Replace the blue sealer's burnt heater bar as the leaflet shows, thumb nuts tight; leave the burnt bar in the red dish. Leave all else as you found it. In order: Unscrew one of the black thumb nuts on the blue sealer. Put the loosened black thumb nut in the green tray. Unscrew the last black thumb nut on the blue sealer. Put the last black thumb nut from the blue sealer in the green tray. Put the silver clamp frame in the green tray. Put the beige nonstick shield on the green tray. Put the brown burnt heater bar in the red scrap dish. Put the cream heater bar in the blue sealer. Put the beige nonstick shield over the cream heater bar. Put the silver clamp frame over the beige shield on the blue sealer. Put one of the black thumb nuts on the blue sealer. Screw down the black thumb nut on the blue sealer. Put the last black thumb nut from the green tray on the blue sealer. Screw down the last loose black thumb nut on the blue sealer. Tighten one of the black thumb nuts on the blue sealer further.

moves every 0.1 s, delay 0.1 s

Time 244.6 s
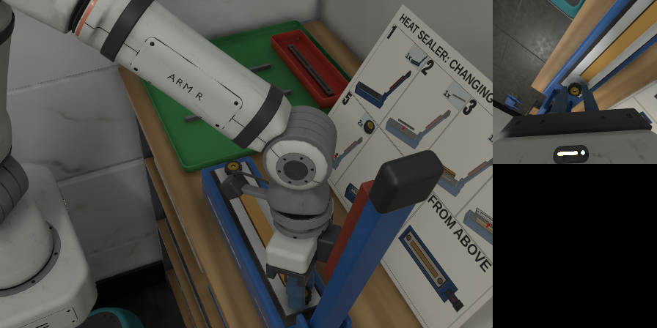C545 R510658351505599485552511584027e431558384

R500501501504563491500
R500500501503562491500
R500500501503562491500
R500500501504562491500
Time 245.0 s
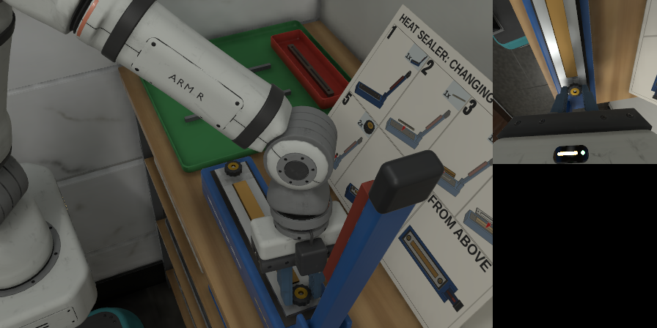C545 R510659353503599485599499512027e431558384

R500499501504563490500
R500499500503563490500
R500499500503563491500
R500499500503562491500
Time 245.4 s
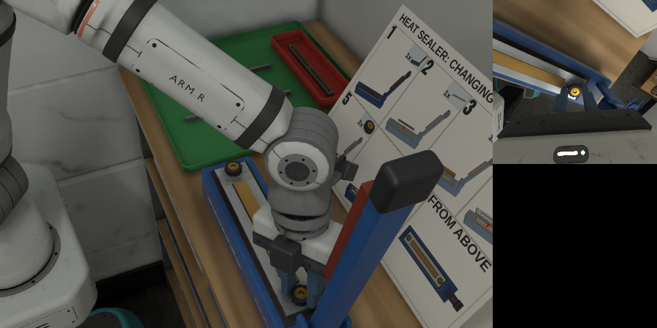C545 R512659355502599488571490430027e432558384

R500500500502558491500
R500500500501538494500
R500500500500516498500
hold
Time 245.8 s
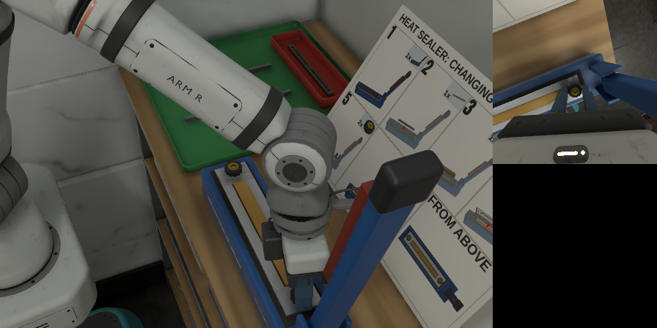C545 R514659354504599489503489401027e431558384

hold
R500500500499499500514
R500500500499499500507
hold
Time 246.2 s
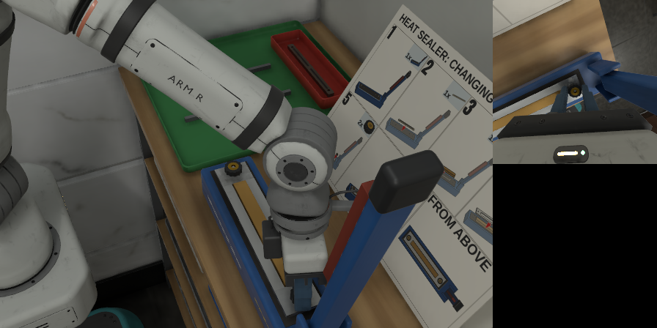C545 R514659354504599489500489401027e431558384

hold
R500499500500496500500
R500499500499476503500
R500499500498453506500
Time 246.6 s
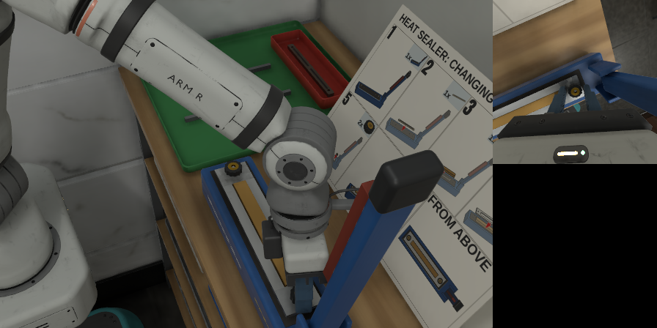C545 R514659354504599489506489401034e431558384

R500500500497440508500
R500500500497438508500
R500500500497438508500
R500500500497438508500
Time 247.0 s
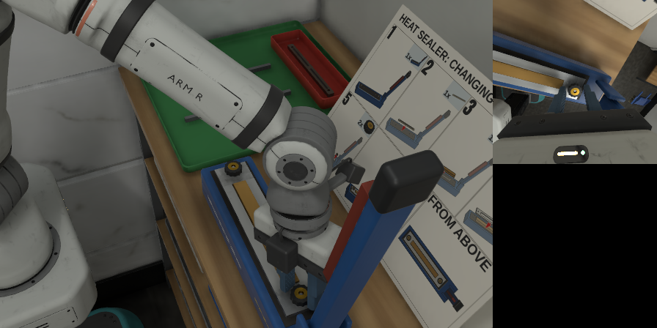C545 R512659355503599488578490438034e431558384

R500500500496437508500
R500500500496437508500
R500499500497438508500
R500499500497438508500
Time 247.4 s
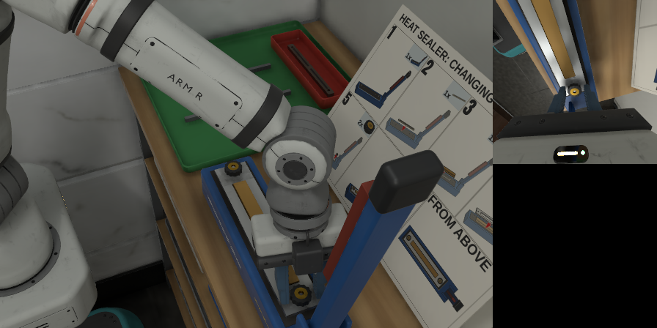C545 R510659353504599485597500522034e431558384

R500500500497438508500
R500500500497437509500
R500500500496437509500
R500500500496438508500
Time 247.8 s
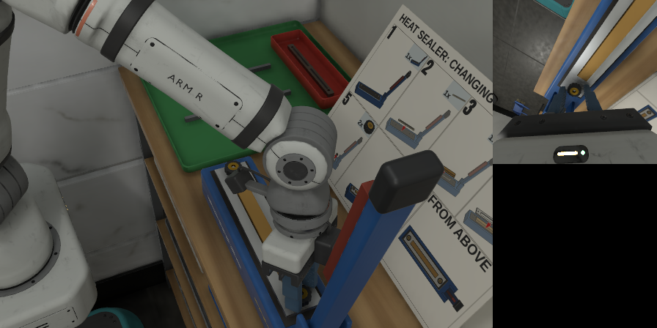C545 R511659351505599485543511589034e431558384

R499499500497438508500
R500500500497438508500
R500500500497438508500
R500500500497437508500
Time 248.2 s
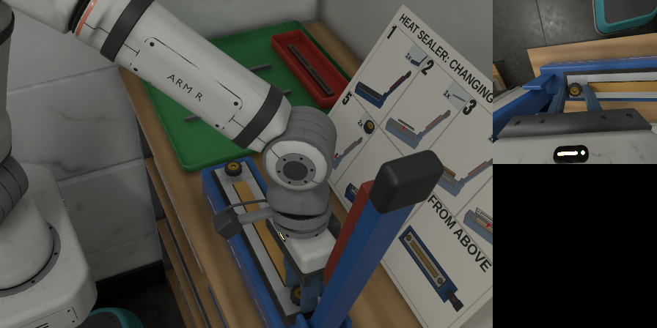C545 R512658350507599486457516589034e431558384

R500500500497437508500
R500500500497442508500
R500500500497463505500
R500499500499485502500
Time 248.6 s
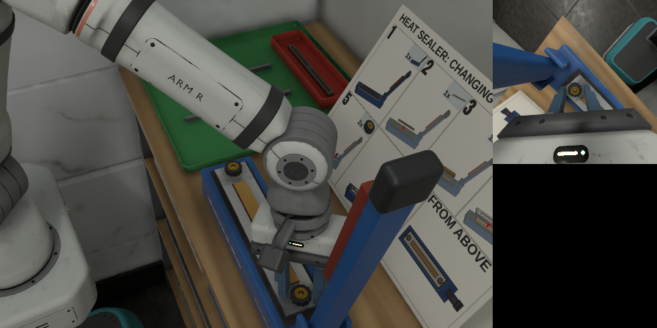C545 R514658350506599488404509527034e431558384

R500499500500497500500
hold
R500500500500500500488
hold
hold
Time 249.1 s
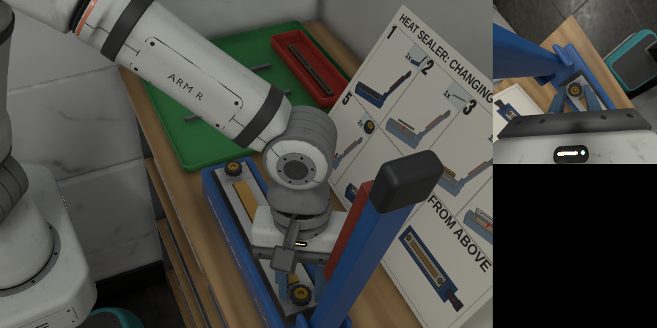C545 R515658351507599488403509521034e431558384

hold
R500500500500505499500
R500500500501525496495
R500500500502547494500
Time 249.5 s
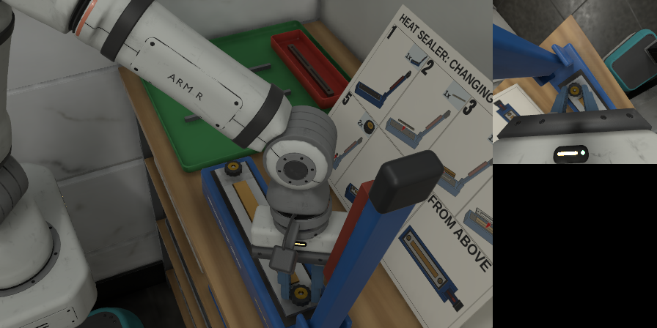C545 R514658351506599488403509523027e431558384

R500500500503560492500
R500500500503562491500
R500500500502562491500
R500501500503562492500
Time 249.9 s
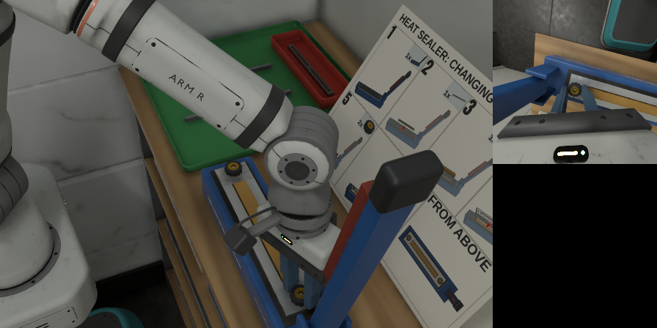C545 R513658350506599487446515583027e431558384

R499501500503563492500
R499501500503563492500
R499501500503563492500
R500501500504562492500
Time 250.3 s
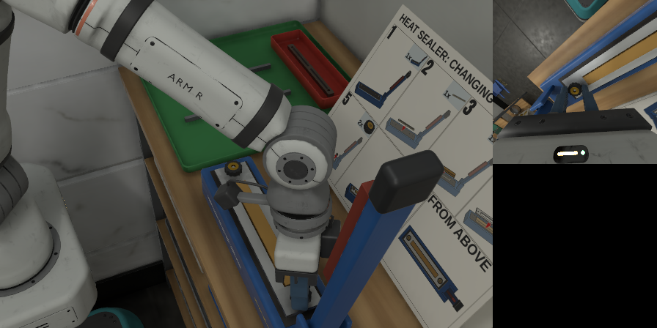C545 R511658350505599485522514597027e431558384

R500501501504562491500
R500500501504563491500
R500500501503563491500
R500500501504562491500
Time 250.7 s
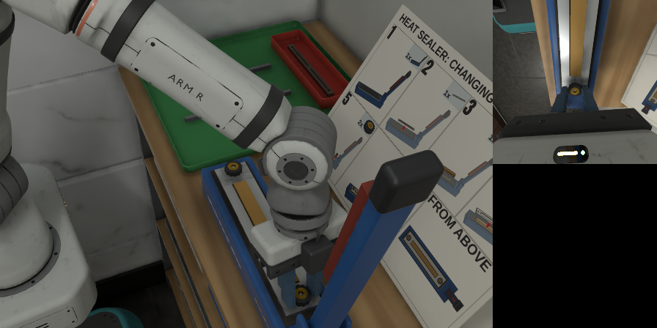C545 R510659352503599485590504544027e431558384

R500500501504562491500
R500500501504563491500
R500500501503563491500
R500500501502562491500
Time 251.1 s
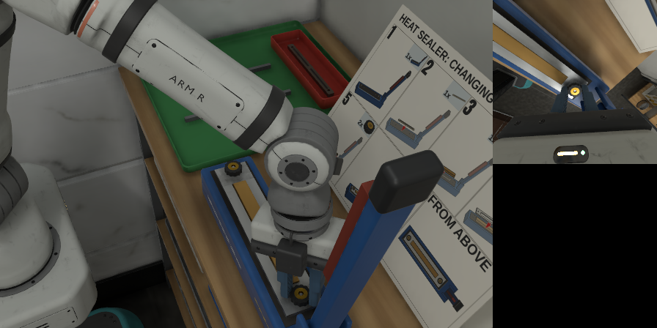C545 R511659354502599487585492448027e432558384

R500499501502562491500
R500499501502558491500
R500499500502538494500
hold
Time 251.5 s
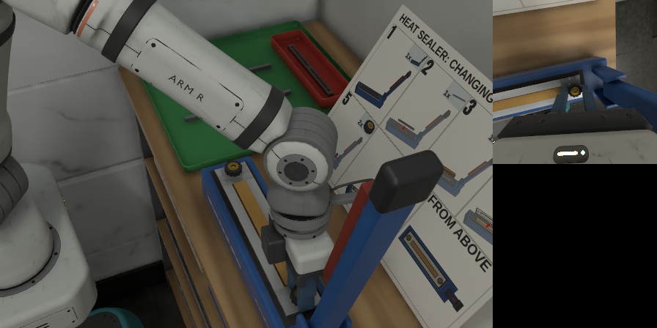C545 R513659355503599489523488404027e431558384

R500499500500503500500
hold
hold
R500500500500500500514
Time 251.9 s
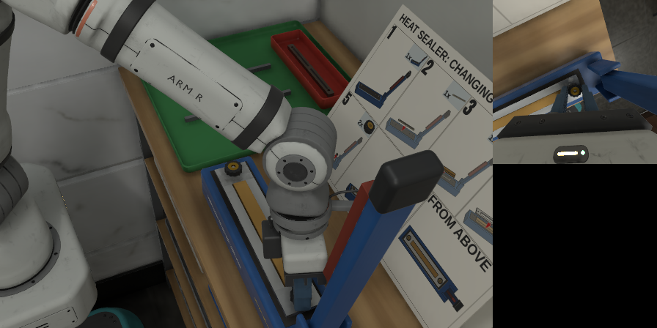C545 R514659354504599489500489401027e431558384

R500500500500500500508
hold
hold
hold
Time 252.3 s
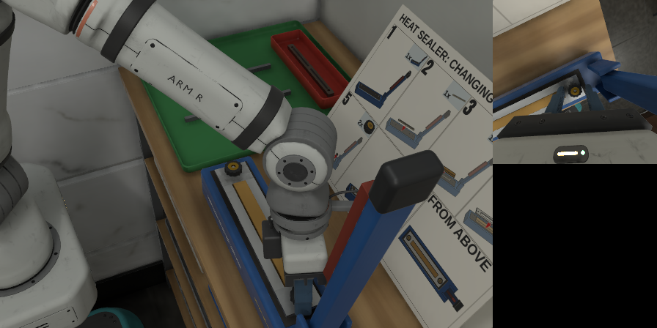C545 R514659354504599489500489401038e431558384

hold
R500499500499496500500
R500499500498476503500
R500500501498454506500
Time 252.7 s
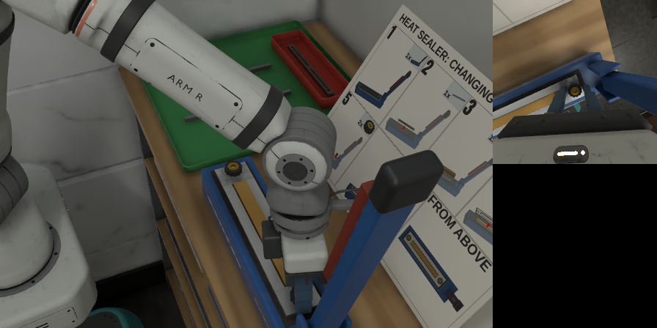C545 R514659354504599488505488401035e431558384

R500501500497442508500
R500500500497440508500
R500499500497439508500
R500500500497439508500
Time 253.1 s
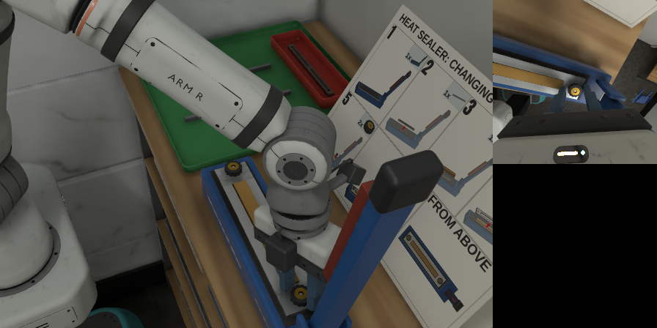C545 R512659355503599487576490436035e431558384

R500500500497439508500
R500500500497440508500
R500499500497440508500
R500499500497440508500
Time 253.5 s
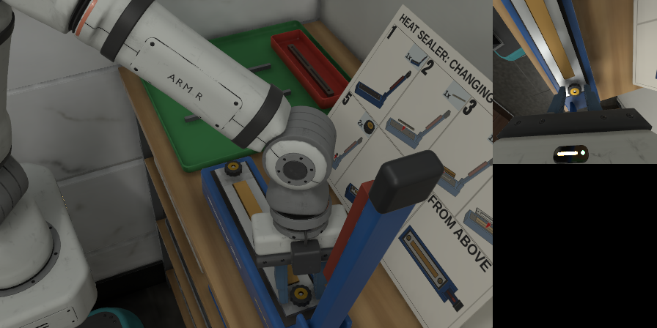C545 R510659353503599486599499517035e431558384

R500499500497439508500
R500500500497439508500
R500500500497439508500
R500500500497440508500
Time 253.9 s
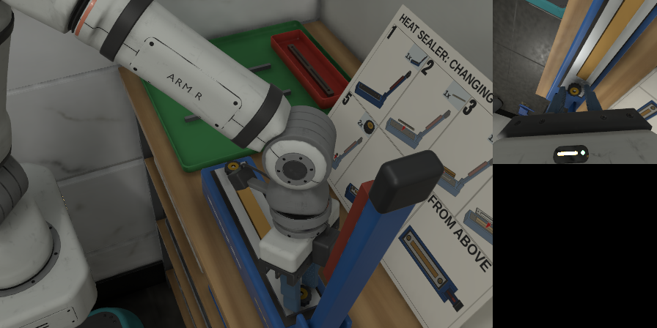C545 R510659351505599485550510586035e431558384

R500500500497440508500
R500500499497439508500
R500500500497439508500
R500500500496440508500
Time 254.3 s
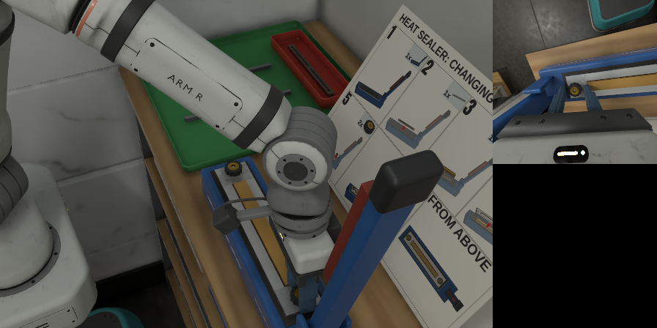C545 R512658350506599486466515593035e431558384

R500500500496440508500
R500499500497443507500
R500499500499463505500
R500500500499485502500
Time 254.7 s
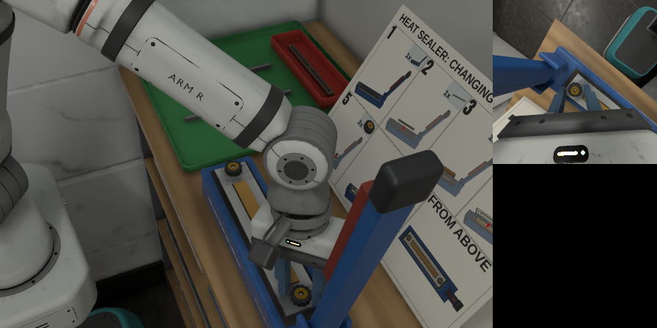C545 R514658350507599487408511538035e431558384

hold
hold
R499499500500501500465
hold
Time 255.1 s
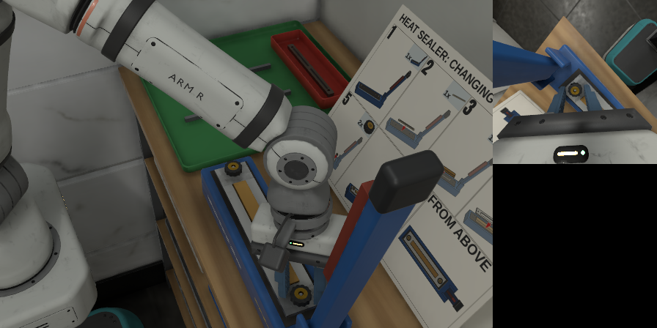C545 R514658350507599487406511533035e431558384

R500500500
hold
hold
hold
R500500500501503499500
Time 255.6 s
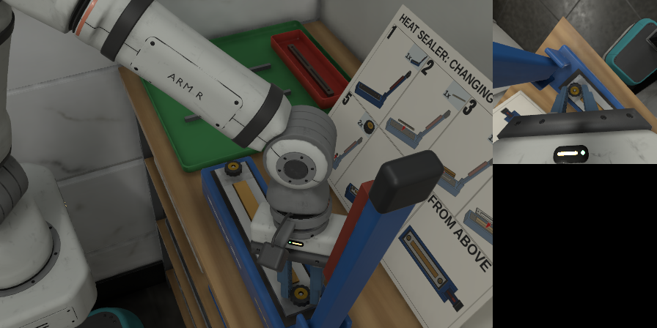C545 R514658350507599487406511534027e431558384

R500500500502521497500
R500500500502542494500
R500500500502553492500
R500500500502555491500
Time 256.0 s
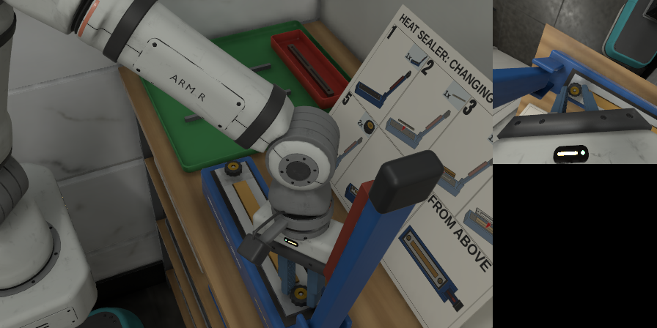C545 R513658350506599487427513567027e432558384

R500501500502555492500
R500501500502555492500
R500501500502555492500
R500501500502555492500
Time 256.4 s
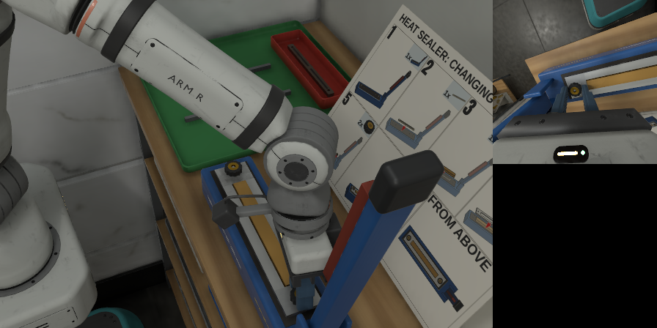C545 R511658350506599486497514599027e431558384

R500501501502555493500
R500501501503555493500
R500501501504556493500
R500501501504556492500
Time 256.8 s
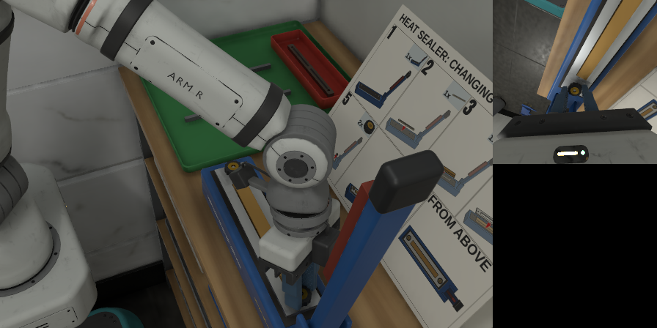C545 R510658351504599484569509572027e431558385

R500501501504555492500
R500501501504555492500
R500500500504555492500
R500500500503555492500
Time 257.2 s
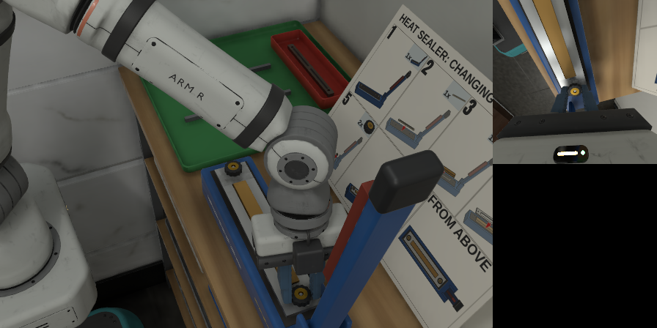C545 R510659353502599486600498502027e431558384

R500500500502555492500
R500500500502556491500
R500500500502556491500
R500500500502556491500
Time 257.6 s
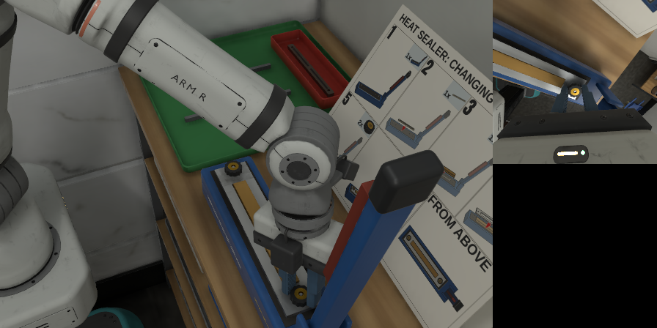C545 R512659355502599488572490431027e432558384

R500500500502556492500
R500500500502553492500
R499500500501535495500
hold
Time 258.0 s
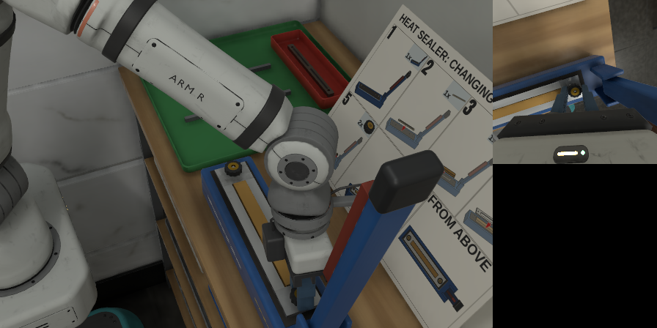C545 R514659354504599489507488401027e432558384

R499500501500504499500
hold
hold
R500500500500501500515
R500500500500501500512
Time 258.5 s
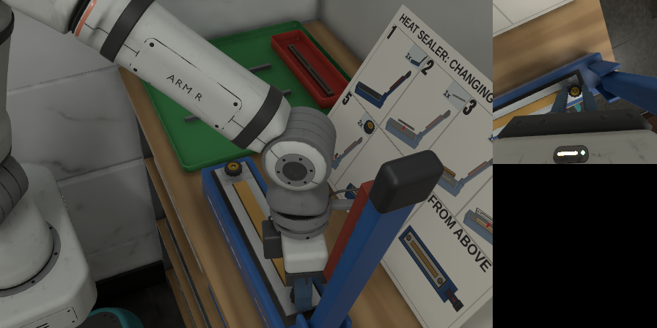C545 R514659354504599489501489401027e431558384

hold
hold
R500499500
R499495501
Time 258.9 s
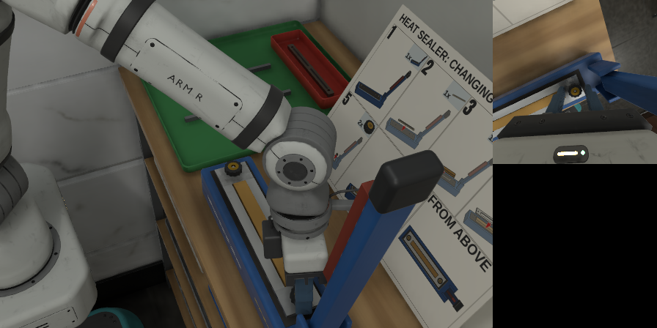C545 R514659354504599489501489401039e431558384

R499489502
R497481507
R495476514
R489480529500496501500
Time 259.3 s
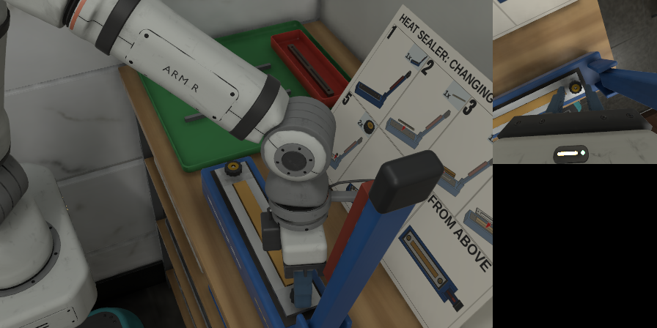C545 R513655356504599489500489401039e429557385

R485490540500489502500
R484497542500474504500
R486500536500460505500
R488501529500452506500
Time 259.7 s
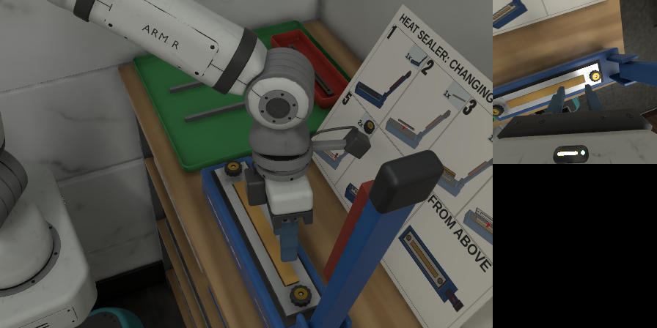C545 R508650370503599489518488402039e421554391

R490501524500450507500
R492501521500451506500
R492502520500451506500
R492501521500450505500
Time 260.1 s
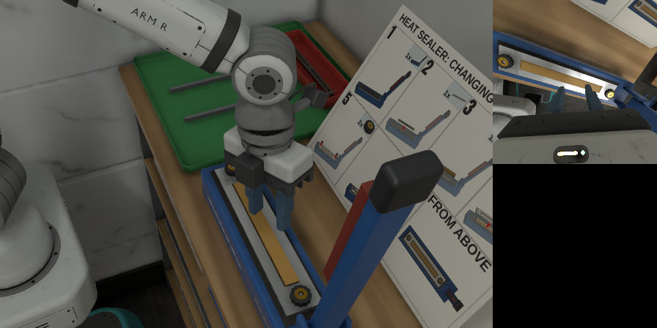C545 R502650381502600490577492437039e417553393

R492500521500450505500
R491500520501451505500
R491500520501451505500
R492501520501450504500
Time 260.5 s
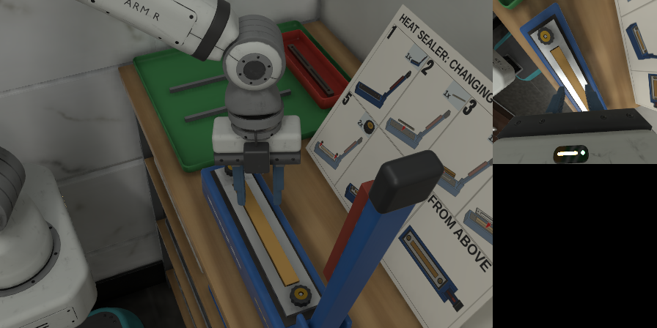C545 R498650388501600491600499503039e414553395

R492501520501450504500
R492501521501451504500
R492500521501451503500
R491500521501450502500
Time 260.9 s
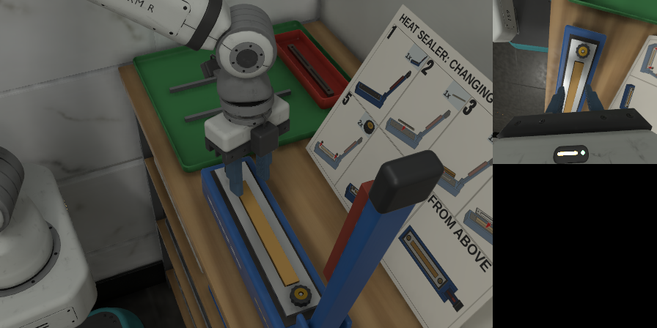C545 R494651395501600493574504567039e412552396

R491500520501450502500
R492501520501451502500
R493501520502452502500
R493502517502458502500
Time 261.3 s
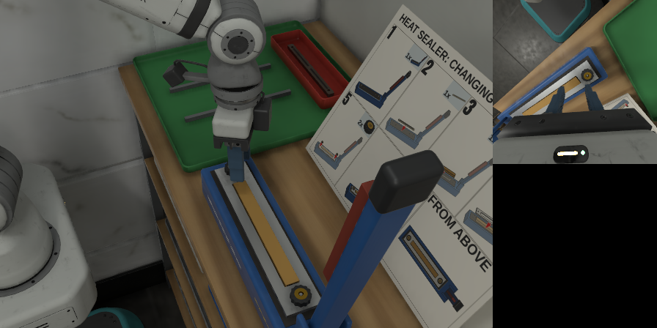C545 R492651402502600496513504599039e409552397

R494503514501465501500
R496504510501476501500
R497504506501486500500
R499503502500494500500
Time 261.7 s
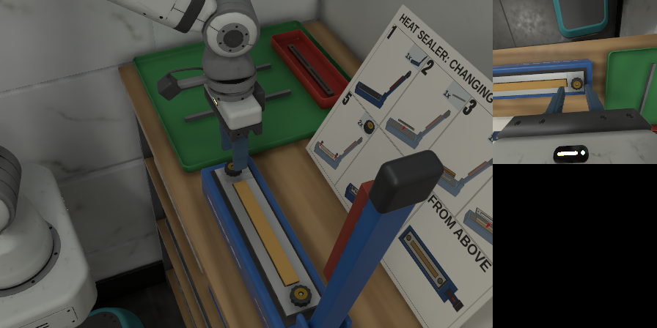C545 R491652408502600498463502593039e409552397

R500501501500498500500
hold
hold
R499503500
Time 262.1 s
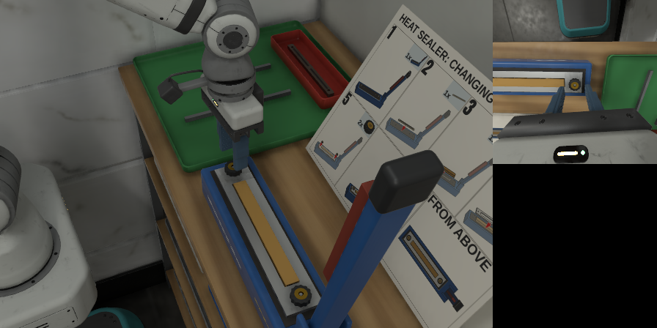C545 R491653408502600499457502590039e409552397

R499507500
R500512500
R501514500
R500513500
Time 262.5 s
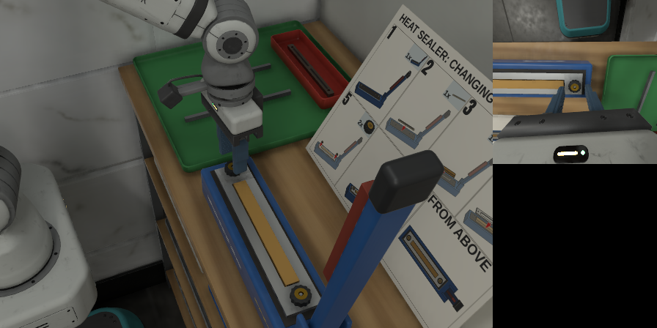C545 R491655408502600499458502591039e410552397

R500510500
hold
hold
R500500500
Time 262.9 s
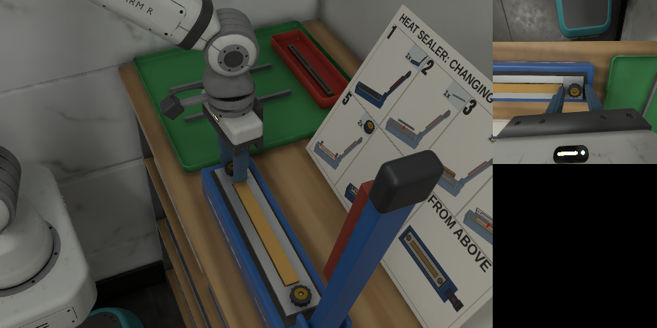C545 R491660408502600499458502591039e413552398

hold
R500500500500500500461
hold
hold
hold
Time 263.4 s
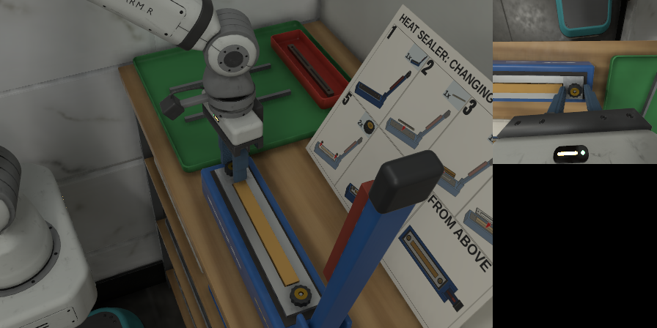C545 R491660408502600499458502591030e413552398

hold
hold
R500500500500504500500
R500500500500522500500
R500500500500542500500
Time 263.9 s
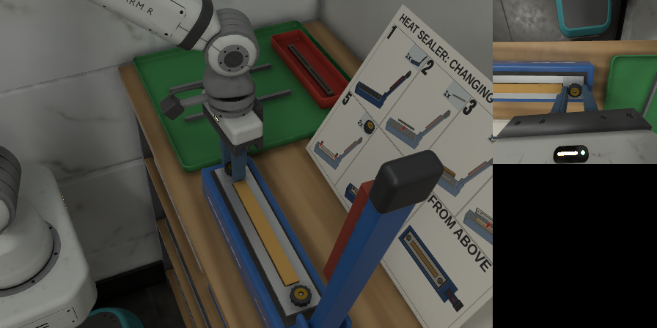C545 R491660408502600499459502591026e413552398

R500500500500554500500
R500500500500556500500
R500500500500556500500
R500500500500556500500
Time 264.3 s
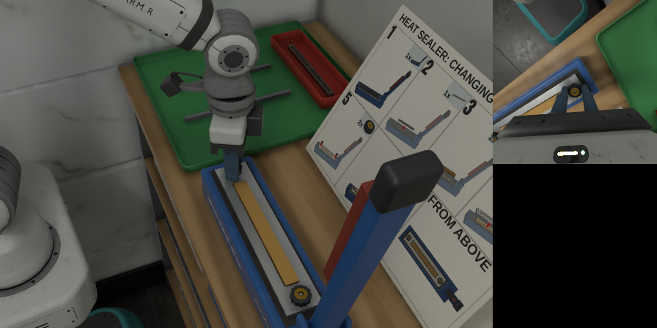C545 R489660409501600498525502597026e413552398

R500500500500557500500
R500500500500557500500
R500500500500556500500
R500500500500556500500
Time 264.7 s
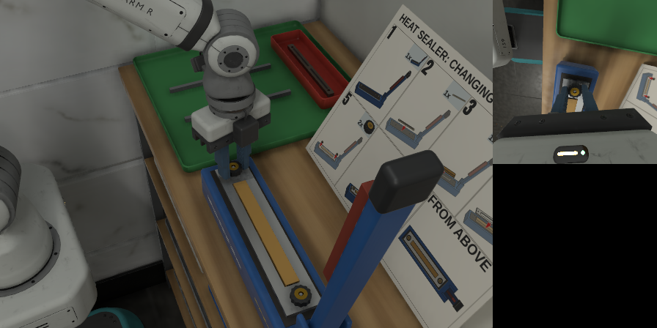C545 R488660411499600498587502549026e413552398

R500500500500557500500
R500500500500557500500
R500500500500557500500
R501500500500557500500
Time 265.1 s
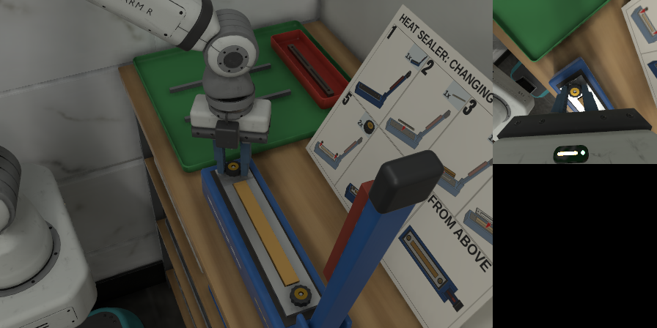C545 R489660412498600499596502473026e413552398

R501500500500557500500
R501500500500554500500
R501500500500536500500
hold
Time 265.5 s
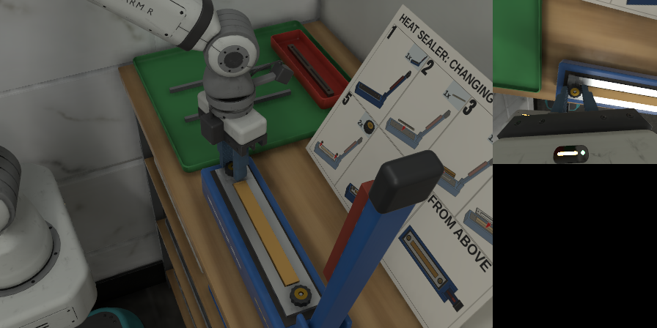C545 R491660413498600501550502413026e413552398

hold
hold
R500500500500502500533
hold
hold
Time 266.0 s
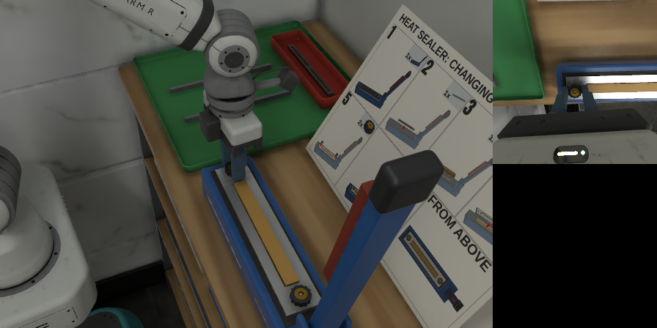C545 R491660413498600501539502408027e413552398

hold
hold
hold
hold
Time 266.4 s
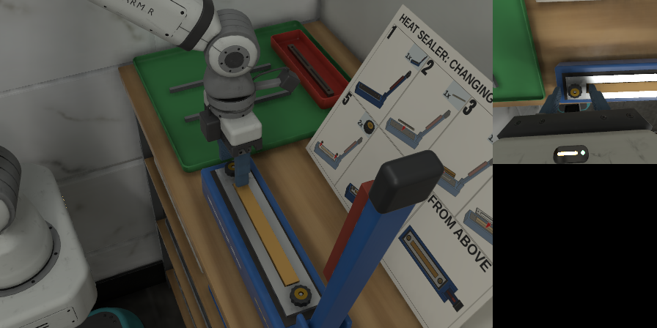C545 R491660413498600501537502407059e413552398

hold
R500497500
R500492500
R500484500
R499475499
